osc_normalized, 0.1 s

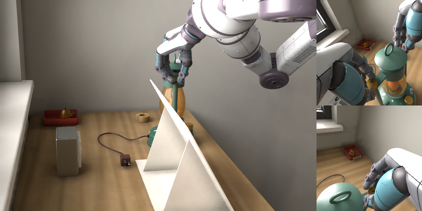R 600 -363 261, 22 19 -96, 67 -74 0, 13, tips 18 41 152, 33 69 153, 9 81 156. L 609 -205 258, -14 -22 -96, -83 56 -1, 11, tips 21 -43 152, 35 -81 155, 9 -69 151. Base. Camera 823 1136 598, -11 -95 -30, -99 11 3

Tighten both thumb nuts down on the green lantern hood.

[0.000, 0.000, 0.000, 0.000, 0.000, 0.000, 1.00, 0.000, 0.000, 0.000, 0.000, 0.000, 0.000, 0.000, 0.000, 0.000, 0.000, 0.000, 0.000, 0.000, 0.000, 0.000, 1.00, 0.000, 0.000, 0.000, 0.000, 0.000, 0.000, 0.000, 0.000, 0.000, 0.000, 0.000, 0.000]
